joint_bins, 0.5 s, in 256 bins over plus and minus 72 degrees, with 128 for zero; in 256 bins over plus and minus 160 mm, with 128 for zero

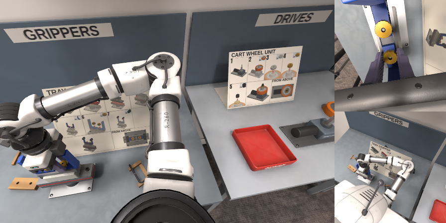R joints 9 103 -89 123 -78 84 17, 482 322 142, 0 0 -100, 99 11 0, 25. Torso joints 684. Base. Camera 249 -6 624, 67 -5 -74, -7 -100 0

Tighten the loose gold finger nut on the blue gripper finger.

129 134 126 129 131 122 198 50 127 128 128 128
